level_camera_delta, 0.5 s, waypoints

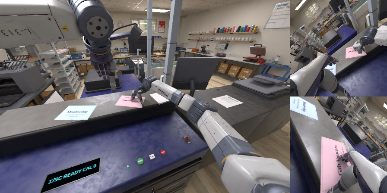R -63 433 619, -2 100 2, -75 -3 67, 96, tips 15 -13 122, 21 106 124, 3 107 125, -13 107 122, -28 104 102. L -133 160 362, 0 100 0, 34 0 -94, 96, tips 15 12 123, 21 -106 124, 4 -106 125, -13 -107 122, -28 -104 102. Base. Head -20 32. Camera 447, 0 53 85, 100 0 0

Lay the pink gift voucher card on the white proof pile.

R503503493499500499500t501500500i500500500m501496501r500500500 L500500501 E499500
